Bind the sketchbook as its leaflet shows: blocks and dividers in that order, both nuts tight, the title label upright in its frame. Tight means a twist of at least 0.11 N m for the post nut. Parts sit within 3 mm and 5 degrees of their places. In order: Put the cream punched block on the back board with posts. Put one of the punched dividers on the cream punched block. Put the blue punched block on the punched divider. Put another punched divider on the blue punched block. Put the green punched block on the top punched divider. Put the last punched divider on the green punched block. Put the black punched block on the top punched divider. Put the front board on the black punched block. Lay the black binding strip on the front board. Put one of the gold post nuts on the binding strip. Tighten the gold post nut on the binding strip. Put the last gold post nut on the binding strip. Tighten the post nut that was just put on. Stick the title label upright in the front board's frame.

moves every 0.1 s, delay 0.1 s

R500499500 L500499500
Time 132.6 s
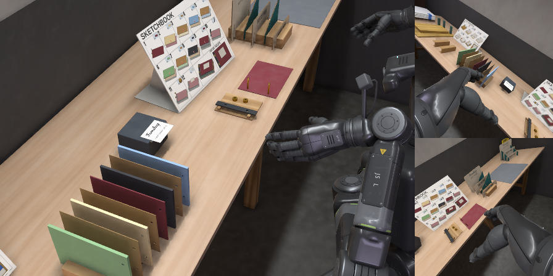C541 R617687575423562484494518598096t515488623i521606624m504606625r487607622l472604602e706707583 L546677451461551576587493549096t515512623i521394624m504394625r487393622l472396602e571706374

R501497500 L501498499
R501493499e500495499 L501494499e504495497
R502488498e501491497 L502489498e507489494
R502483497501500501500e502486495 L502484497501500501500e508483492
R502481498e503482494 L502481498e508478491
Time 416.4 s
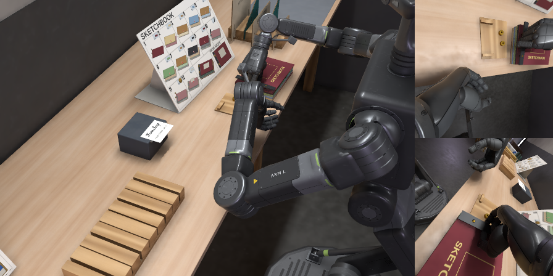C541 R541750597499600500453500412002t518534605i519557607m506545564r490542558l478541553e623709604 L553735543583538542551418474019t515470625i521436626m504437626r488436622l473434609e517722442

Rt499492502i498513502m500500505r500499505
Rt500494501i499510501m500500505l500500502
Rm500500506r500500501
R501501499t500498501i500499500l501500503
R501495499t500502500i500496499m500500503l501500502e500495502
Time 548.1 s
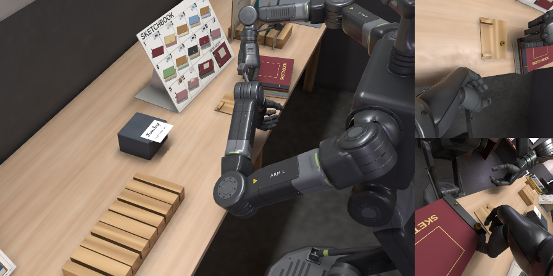C541 R538745599499600500502500400012t517528606i517566608m506543574r490540566l478540559e607683608 L553735543583538542551418474019t515470625i521436626m504437626r488436622l473434609e517722442

hold
R500499498
hold
hold
R500498498
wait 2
R501499498
R503499498 L501499500501501502500t500499500i500501500m500501500r500501500l500501500
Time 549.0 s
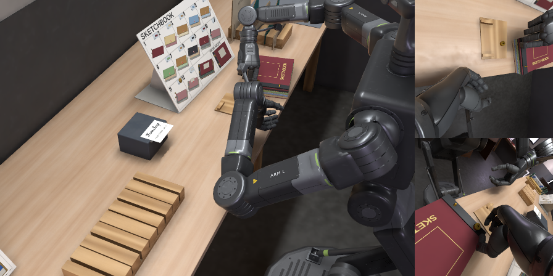C541 R537745599500600500502500400012t517528606i517566608m506543574r490540566l478540559e606683608 L552735543583538542551418474019t515470625i521436626m504437626r488436622l473434609e517722442

R506498497 L502498504502502505500
R508498496500500499500 L503498509503504509500t500498500i500502500
R509498496 L505497513505506513500
R508498497 L506497515506508515500m500501500r500501500l500501500
L506497516507508516500t500499500
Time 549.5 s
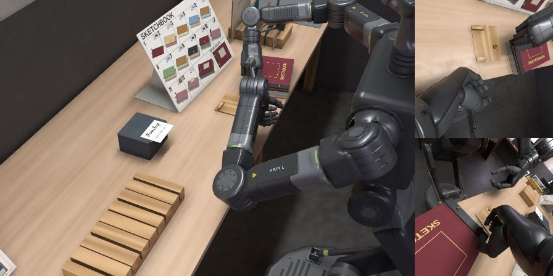C541 R541745598501600500502500400012t517528606i517566608m506543574r490540566l478540559e609683609 L554735548579548538560428466015t515468625i521438626m504438626r488437622l473435609e516720446

L505498516507508517500t500499500i500501500m500502500r500502500l500502500
R500499498 L505498516507508517500
L506497516506508517500t500497499i500502499r500502500l500502500
L507497516506508517500t500499500i500501500m500501500
L506497516507508517500t500497500i500501500
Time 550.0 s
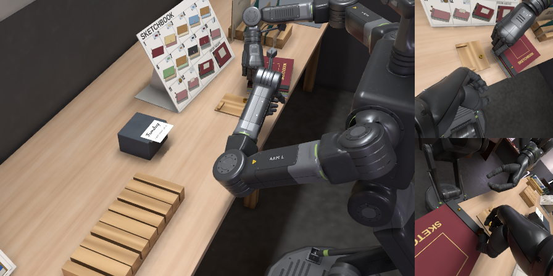C541 R541745598501600500502500400012t517528606i517566608m506543574r490540566l478540559e610682609 L556735557567566534572453449011t515466624i521440625m504440626r488440622l473438609e516716454

L506498516507508517500t500493498i500503499m500502499r500501500
L506498516507508517500t500499500i500501500m500501500r500501500l499501500
L506498515507508517500t500496498i500503499m500502499
L507498515507508516500t500502501i500499501m500501500r500502500l500502500e502490515
L507498515506508516500t500499500i500501500
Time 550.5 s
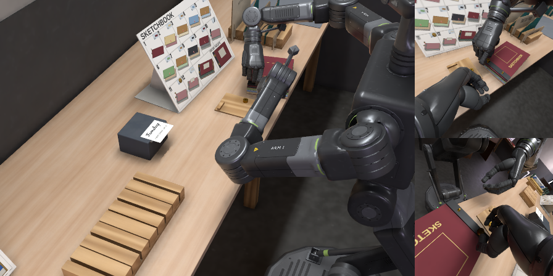C541 R541745598501600500502500400012t517528606i517566608m506543574r490540566l478540559e610682609 L558735566550580534573483434004t515461623i521443625m504442625r488441622l472439609e518712462

L507498516506508517500t501492498i500504499m500502499l500502500e501487516
L506498516507508517500t500501500i500501500m500500501e499481516
L506498515507508517500t500493498i500504499m500502500e500482515
L507498515507508517500t499505502i500499501m500500501e505491514
L507499515507508516500t500499500i500501500m500501499e509501512
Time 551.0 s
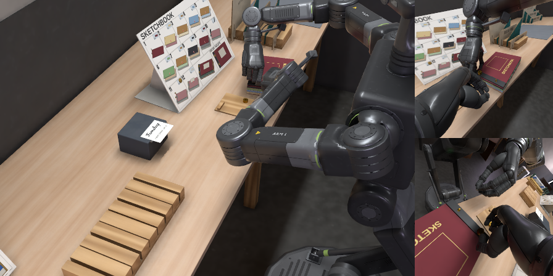C541 R541745598501600500502500400012t517528606i517566608m506543574r490540566l478540559e610683609 L561735575529588537563512423000t516458623i521445625m504443625r488443622l472441609e518704470

L507499515507508516500t500505502i500499501m500501500
L506499515507508517500t500503501m500501500
L506499515507508517500m500500501
L507499515507508516500m500499500e511508510
L507500514507508516500e514516507
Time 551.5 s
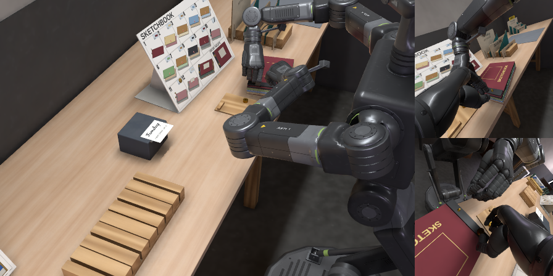C541 R541745598501600500502500400012t517528606i517566608m506543574r490540566l478540559e610682609 L563735584509589545544538418004t515462625i521444626m504444626r488443622l472441609e522704476

L507501514506508517500e515518506
L506503514507508517500e515517505
L505508512506507515500e515517503
L504512509505505510500e515519500
L503512505503503506500e513518499
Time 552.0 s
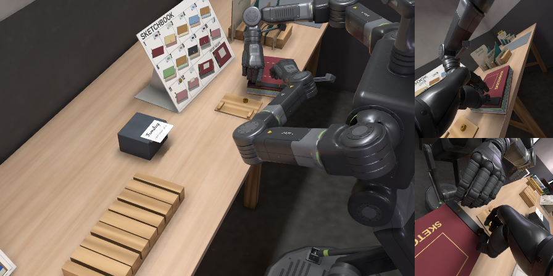C541 R541745598500600500502500400012t517528606i517566608m506543574r490540566l478540559e610682609 L565738592491583555519555419004t515463625i521444626m504443625r488443622l472441609e529712479

L501508501
L501503499
L500502499
L500503499
L501502499
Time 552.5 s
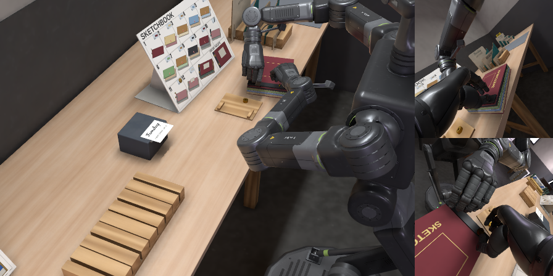C541 R541745598501600500502500400012t517528606i517566608m506543574r490540566l478540559e610682609 L566742593489582556516557420004t515462625i521444626m504443625r488443622l472441609e532717478

L501502499
L500502499
hold
L500501499t500503501
Lt500504501
Lt500505501
hold
Lt500506501
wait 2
Lt500506502
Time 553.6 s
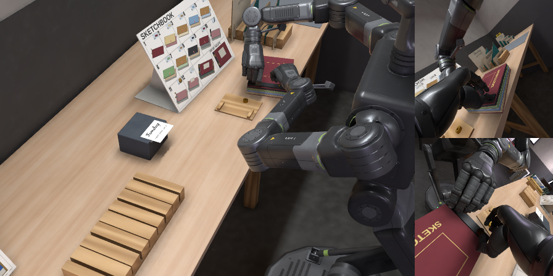C541 R541745598501600500502500400012t517528606i517566608m506543574r490540566l478540559e610682609 L566742593489582557516558420002t515461624i521444626m504443625r488443622l472441609e533718478

R500498499 Lt500507502
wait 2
Lt500508502
hold
R501499499t500501500i500498500
R502505500t500503499i500497499m500500499r500501499 Lt500509502
R502510500t500501500m499500500r500501500
R501509500t500504500i501495500m500501500
hold
Ri500495500 Lt499509502
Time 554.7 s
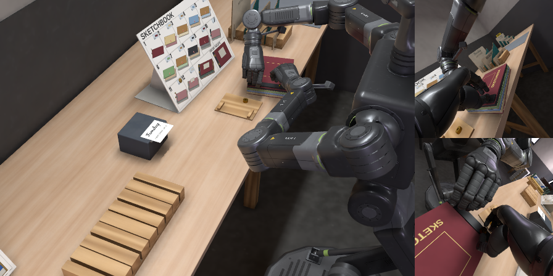C541 R542748598501600500502500400008t517530606i518563608m506543574r490541566l478540559e610684609 L566742593489582557516558420003t515462624i521444626m504443625r488443622l472441609e532718478

Rt500498500i500499500
Rt501504497i501494497m500499499r500500499l500500499 Lt499510503
R501499499t501512494i502489493m500500497r500500497l500500498
Rt502516492i503484490l501500497
R501498499500501500500i503485491m500500497r500500497
R501499499500511500500t502517492i503483490m500500497r500500497l501501498 Lt500511502
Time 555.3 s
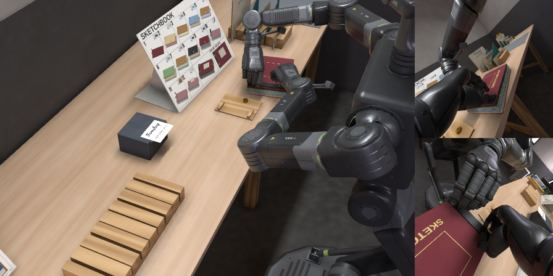C541 R541748598500600500502500400004t518533606i519560608m506544571r490541563l479540557e610684609 L566742593489582557516558420003t515462625i521444626m504443625r488443622l472441609e532718478

R502499499500524500500m500500497r500500497l500500498
R502499499500531500500m500500497r500500497l500500498e530496506
R501499499500532500500m500500497r500500497l500500498 Lt499511501
R500499499500532500500
R500499499500530501500m500500497r500501497l500501498
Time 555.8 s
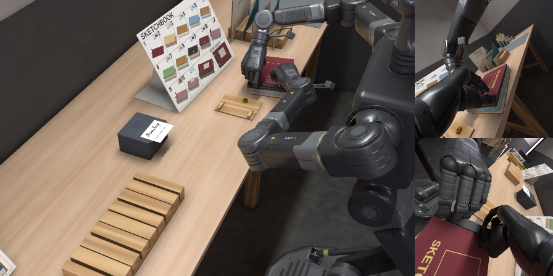C541 R542748598501600500459500409004t514533606i520559608m507544567r490540559l479540554e620683611 L566742593489582557516558420004t515462624i521444626m504443625r488443622l472441609e533717478

R501499499500521501500
R501499499500510500500t506517490m500501497l500501498
R500499499501503500500t507517490r499501499
hold
hold
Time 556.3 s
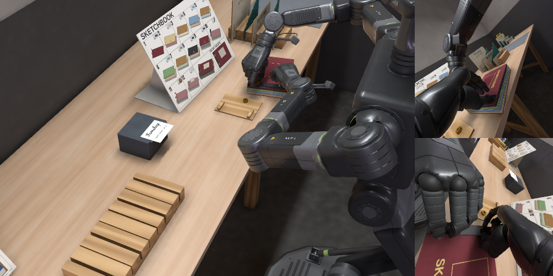C541 R542748598500600500437500422004t514533606i520559608m507545563r490542556l478541551e628682612 L566742593489582557516558420005t515463624i521444626m504443625r488443622l472441609e533717478

Rt506514492i501485491r500501500 Lt500510503
Rt502506497i500494497
Rt499500500i501500500r500499500
Rt499499500i500501500r500499500
Rt499497501i500502500
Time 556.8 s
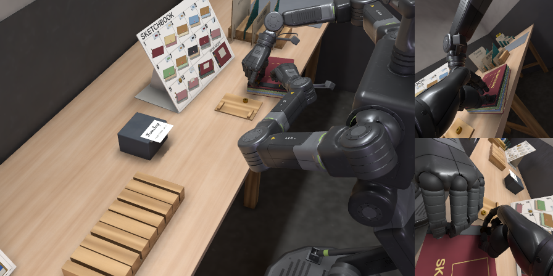C541 R542748598500600500437500422005t514533607i520560608m507545563r490542556l478541551e628682612 L566742593489582557516558420004t515463625i521444626m504443625r488443622l472441609e532717478

Rt500497501i500503500
Rt500495501i501504500
Ri500504500m500500501r500500501l500500501
Rt501497500
Rt502501499i498501500m500499505r500498503l501498502
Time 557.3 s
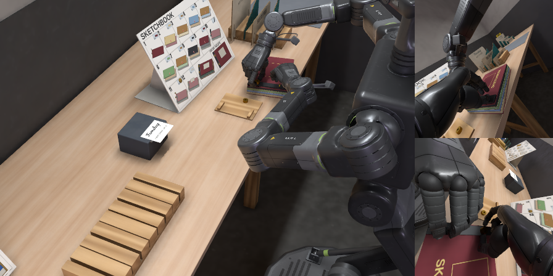C541 R542748598500600500437500422013t514527608i520565608m507545563r490541557l478541551e628682612 L566742593489582557516558420004t515463625i521444626m504443625r488443622l472441609e532717478

R500499499500498500500t503502499m500500506r500499506l501497503
R500499499500483500500m500500506l501499506 Lt500510501
R501498498500465500500i499499499m500499507r500500506l500500506e468503498
R500498498500454500500t501501499m500499505r500501503l500501504
R499499498500454500500t501502500i500497500r500500503l500500502
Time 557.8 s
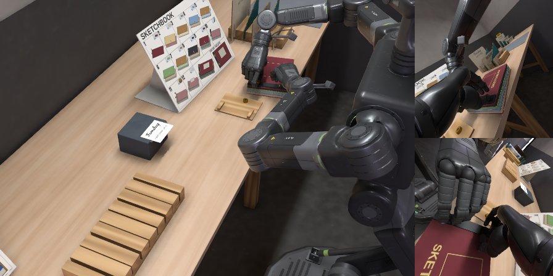C541 R542748598500600500466500406011t517529607i518565608m507544572r490540564l479539558e622683612 L566742593489582557516558420004t515463624i521444626m504443625r488443622l472441609e532718478

R500499498500469499500t500504500i500495500r500500501 Lt501509502
R501499498500487499500t500504500
Rt500499500
R501499499t501503498i501497498
Rt502510495i502491495m500500497r500500497l500500498 Lt500508502
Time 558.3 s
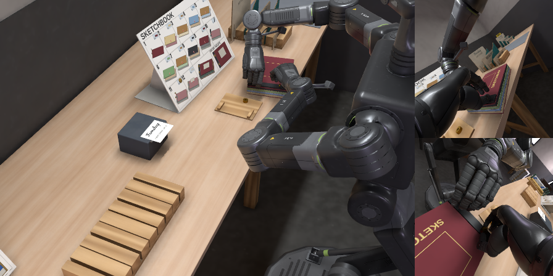C541 R542748598500600500502500400007t517530607i518560608m507544574r490540566l479539559e611684609 L566742593489582557516558420005t516463624i521444626m504443625r488443622l472441609e532718478

Rt502516492i503486492l501500497
Rt502515492i503486492m500500497r500500497 Lt500508503
R501499499500502500500t502517491i503484491m500500497r500500497l501501497
R500499499500512500500i503484491m500500497r500500497 Lt500507502
R500499499501524500500m500500497r500500497l500500498e523496505
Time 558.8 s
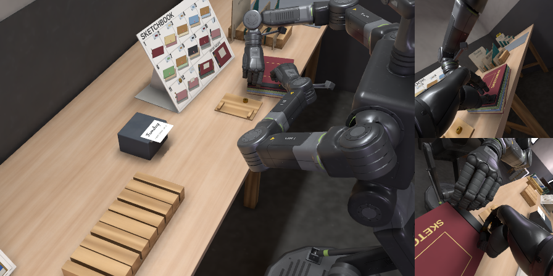C541 R542748598501600499499499400004t517532606i518560607m507544569r490540562l479540556e611684609 L566742593489582557516558420004t515462625i521444626m504443625r488443622l472441609e532718478

R500499499501530500500m500500497r500500497l500500498
R501499499500532500500 Lt499508502
R501499499500532501500t504517490m500500497r500501498l500501498
R500499499500530501500
R500499499500520500500
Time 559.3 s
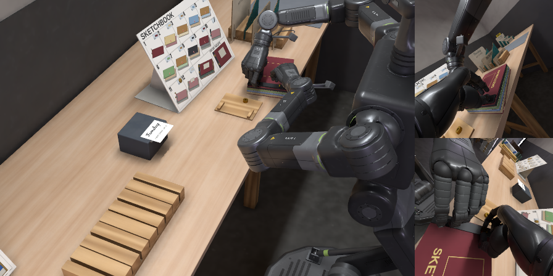C541 R542748598500600500448500414004t515533606i519559608m507544565r490541558l479541553e624683612 L566742593489582557516558420004t515462625i521444626m504443625r488443622l472441609e532717478

R500499499500509500500m500501498r499501499l500501499
R500499499501503500500 Lt501508501
hold
Rt506517490r500501499
hold
Rt505514493i501487492
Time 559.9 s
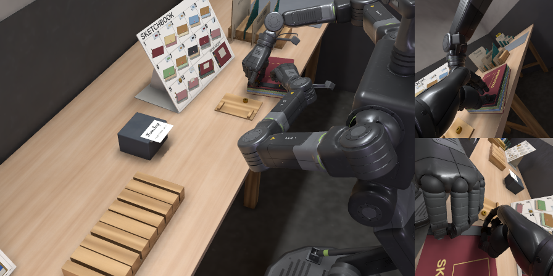C541 R542748598500600500437500422004t514533606i519559608m507545563r490542557l478542551e629682612 L566742593489582557516558420004t515462624i521444626m504443625r488443622l472441609e532718478

Rt502506497i500495497
Rt500499500i501500500r500499500
Ri501501500
Rt500497500i501502500
Rt500497501i500503500
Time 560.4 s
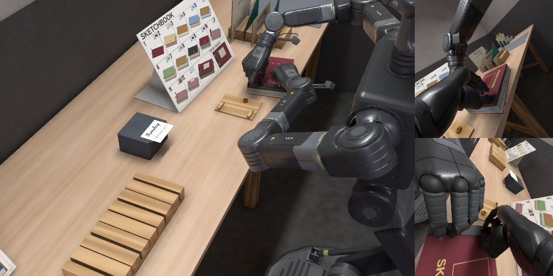C541 R542748598500600500437500422005t514532607i519560608m507545563r490542556l478542551e629682612 L566742593489582557516558420004t515463624i521444626m504443625r488443622l472441609e532718478

R500499499t500496500i500504500 Lt500507502
Rm500500501r500500501l500500501
Rt501499499i499502500m500499505r500499502l501498503
Rt502501500i499501500m500498507r500499506l501497503
R500499499500498500500t503501500m500499507l500499502e499498500
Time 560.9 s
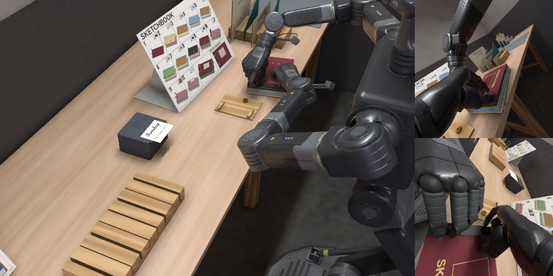C541 R542748598500600500437500422012t514527607i519565608m507544564r490541558l478541552e629682612 L566742593489582557516558420004t515462624i521444626m504443625r488443622l472441609e532718478

R500498499500483500500m500500506l500500502e486500499
R500498499500464500500m500501505r500500505l500500505
R499499498500454500500t501501500i500499500r500501503
R499500498500454500500t501502500i500498500r500500503e456503493
R500499498500469500500t500505500i500495500
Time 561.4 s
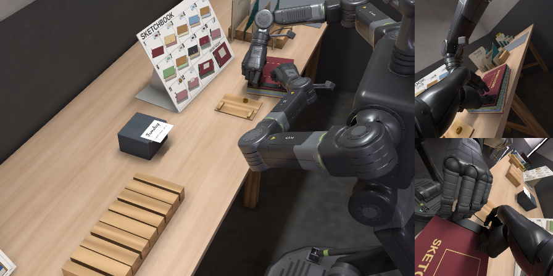C541 R542748598500600500474500403011t517528607i518565608m507544574r490540565l479539558e618684611 L566742593489582557516558420004t515462624i521444626m504443625r488443622l472441609e533717478

R501498499500487499500i500495500
Rt499500500i500495500
Rt500498499i501495500
R500499499500500500500t501502498i501497498r500500499
Rt502510495i502492495m500500497r500500497l500500498
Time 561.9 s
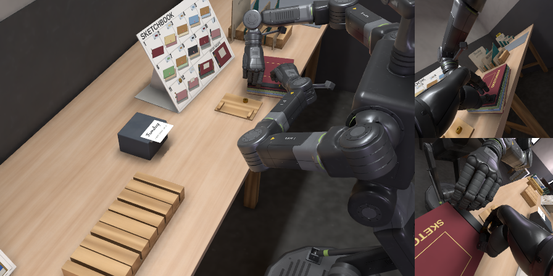C541 R542748598500600500502500400007t517530607i518559608m507544574r490540566l478539559e610683609 L566742593489582557516558420004t515462624i521444626m504443625r488443622l472441609e532718478

Rt502516493i503487491l501500497
R501499499500502500500t502516492i503484490m500500497r500500497
R501499499500512500500t502517491i504483489m500500497r500500497l501501497
R500499499501524500500i504482489m500500497r500500497
R500499499501530500500m500500497r500500497l500500498
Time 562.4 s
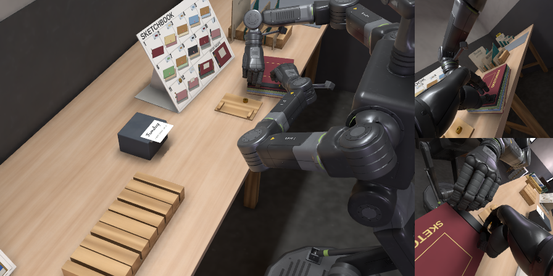C541 R542748598500600499495499400004t517532606i518559608m507544571r490540562l479540556e612684610 L566742593489582557516558420004t515462624i521444626m504443625r488443622l472441609e532718478

R500500499500532500500m500500497r500500497l500500498 Lt500508502
R501500499500532500500
R501500499500529500500m500500497r500501498l500501498e526492503
R501499499500520501500
R501499499500510501500t505517490m500500497r500501498l500501498
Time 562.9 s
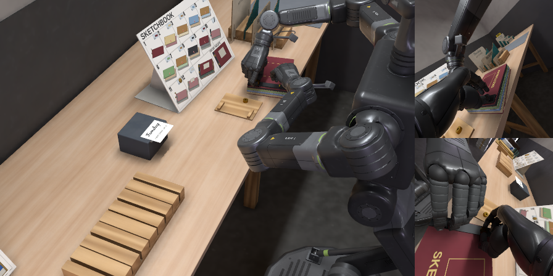C541 R542748598501600500448500414004t515532607i518559608m507544566r490540559l479540553e626682612 L566742593489582557516558420004t515462624i521444626m504443625r488443622l472441609e532718478

hold
hold
Ri504483489m500501499r499502499l500501500
hold
R500500500
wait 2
Rt504510495i502490495
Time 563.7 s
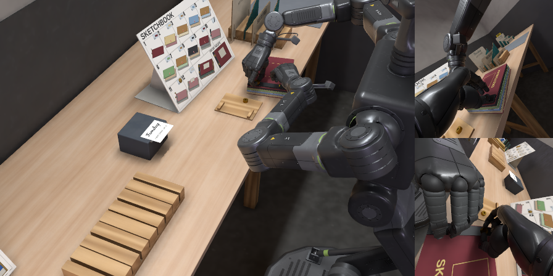C541 R542748598500600499438499422005t514533607i518559608m507545563r490543556l478542551e628681612 L566742593489582557516558420004t515462624i521444626m504443625r488443622l472441609e532718478

Rt500501500i500499500
Rt500499500i500501500
Rt500498500i500502500
R500500499t500497501i500502500
Rt500496501i500502500
Rt501496500i499507500m500499504r500498502l500499501
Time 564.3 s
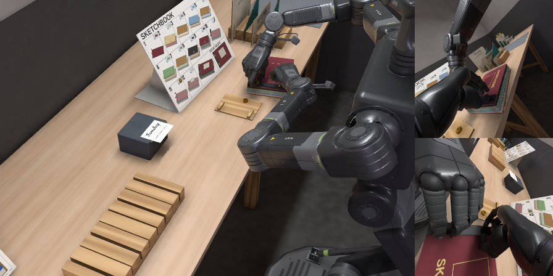C541 R542748598500600499437499422008t514530607i518561608m507545563r490543556l478542551e628681612 L566742593489582557516558420004t515462624i521444626m504443625r488443622l472441609e532718478

Rt502496499i499506499m500498507r501497504l501498505
Rt502498499i499503499m500499508r500498506l500499503
Rt502500500m499500506l501498505
R500497499t501501500m499500505l500500503 L499498498t500510502i500498500m500499500r500499500l500499500
R500493499r500500502l500500502 L497490495
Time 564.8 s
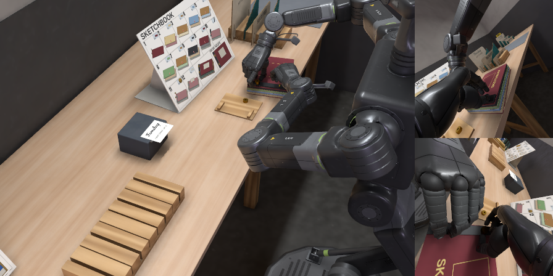C541 R542748598500600499437499422014t517526607i517567608m506543572r490540562l478540556e628681612 L566742593489582557516558420004t515462624i521444626m504443625r488443622l472441609e532718478

R499486498m500500502r500500502l500500502 L491483489t500511501i500497499m500498500r500498500l500497500
R498479496r500500502l501499502 L482481478499502500500t500503500i500498500m500498500
R495477491501498499500r500500502 L475484468499503500500t500497499i500497500m500497500r500497500l500497500e469486473
R490483485501493500500r500500502 L471490464499503500500t500495499e468486467
R486491479500489500500 L470495464499503500500t500497499i500498500m500497500r500497500l500498500e472488464
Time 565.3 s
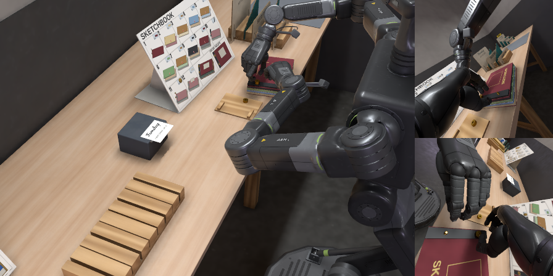C541 R540740596500600500439500421013t517527607i517567608m506543574r490540565l479539559e628679612 L558735583490582556513557419015t515470625i521440625m504440625r488440622l472437609e523713471

R486498479500489500500 L470498464498503500500l500498500e475489462
R486504479500489500500 L470497464498503500500i500499500e476487460
R487510480500490500500 L471498464499503499500i500499500e479485459
R489511482500492500500 L471497464499503499500e481483459
R492509486500495500500 L470497463498503500500
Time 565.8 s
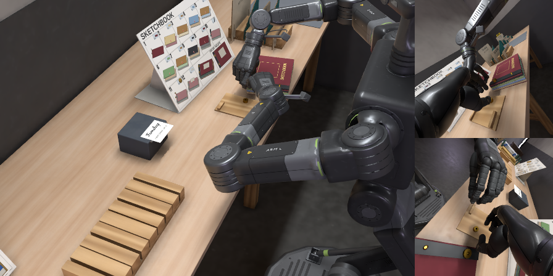C541 R533741587500600500454500411013t517527607i517567608m506543574r490540566l479539559e617680611 L544734567493583555510555417015t515468625i521438625m504438625r488437622l473435609e510707450

R495506491500497500500 L474498467498503500500
R498502496 L479498474499503500500
R500501498500499500500 L487498483
L494498492
hold
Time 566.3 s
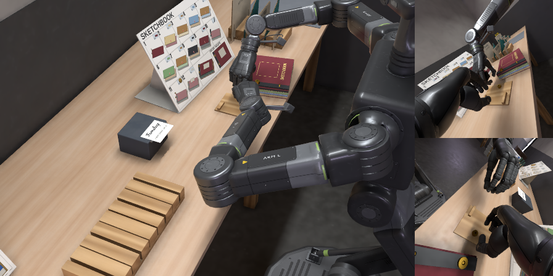C541 R531745583501600500459500409013t517527607i517567608m506543574r490540566l479539559e613682610 L531733552496585553506553416015t515468625i521438625m504438625r488437622l473435609e504700433

hold
hold
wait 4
R500501499499507501500
R500505499498514502500
R501507499497517502500
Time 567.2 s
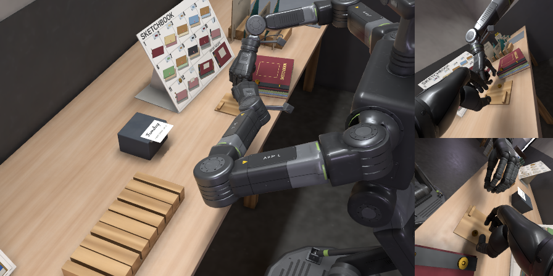C541 R531745583500600499456499410013t517527607i517567608m506543574r490540566l479539559e613682610 L531733552496585553506553416015t515468625i521438625m504438625r488437622l473435609e504699432

R501506498497517502500
R501507498497516502500
R501508499498515502500
R500509499498512502500
R500511498499509502500
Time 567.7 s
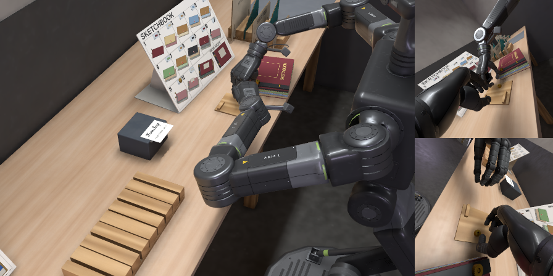C541 R531749583496600495432493427013t517527607i517567608m506543574r490540566l479539559e621684611 L531733552496585553506553416015t515468625i521438625m504438625r488437622l473435609e504699432

R501513498499505501500
R501515499e499504499
R500511499500501500500e497502499
R500507499e498500500
Re499501500
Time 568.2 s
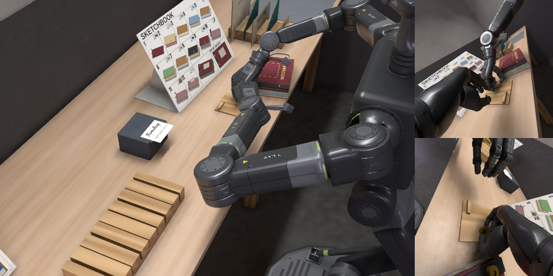C541 R530756583494600493426491433013t517527607i517567608m506543574r490540566l479539559e622686611 L531733552496585553506553416015t515468625i521438625m504438625r488437622l473435609e504699432

hold
hold
Rt500502500i500497500
Rt501504500i501495500
hold
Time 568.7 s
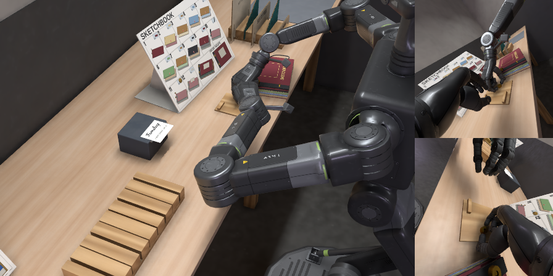C541 R531757583494600494426491434011t517528606i517566608m506543574r490540566l479539559e622686611 L531733552496585553506553416015t515468625i521438625m504438625r488437622l473435609e504699432

Rt500503500i500495500
Ri500495500
Rt500502500i500495500
Rt500499500i500499499
Rt501503498i501496497m500500498r500501498l500500498
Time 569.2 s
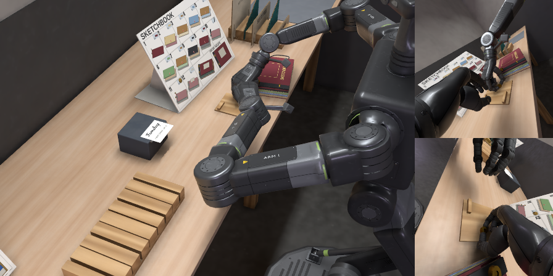C541 R530757583494600494426491433005t517532606i518560608m506543574r490540566l479539559e622686611 L531733552496585553506553416015t515468625i521438625m504438625r488437622l473435609e504699432

Rt501506497i501494496m500500497r500500497
Rt501507497i501493496m500500497r500500497l501500497
Rt500508497i501491496m500500497r500500497
Rm500500497r500500497l501501498
Rm500500497r500500497l500500498
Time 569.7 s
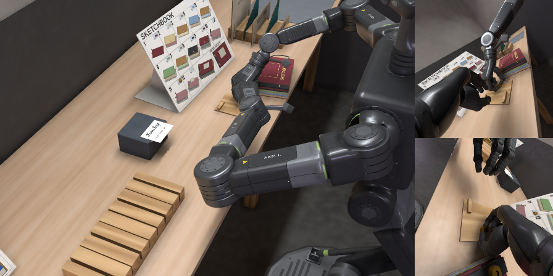C541 R531757583494600494426491433004t518533606i518560607m506543570r490540562l479539556e622686611 L531733552496585553506553416015t515468625i521438625m504438625r488437622l473435609e504699432

Ri502491496m500500497r500500497l500500498
hold
Rm500500497r500501497l500501498
hold
hold
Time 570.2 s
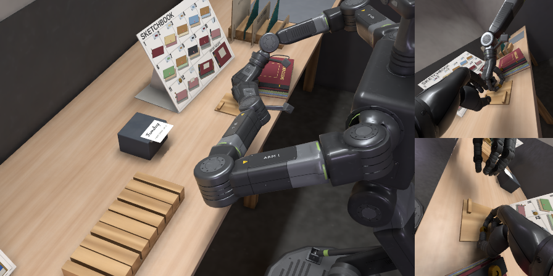C541 R531757583494600494426491433004t518533606i519560608m506543566r490540558l479540553e622686611 L531733552496585553506553416015t515468625i521438625m504438625r488437622l473435609e504699432

R501495498m500501498r500501499l500501499
R501488498
R501474499
R502463500500499500500m500501499r499501499l500501499
R507465502500494500500
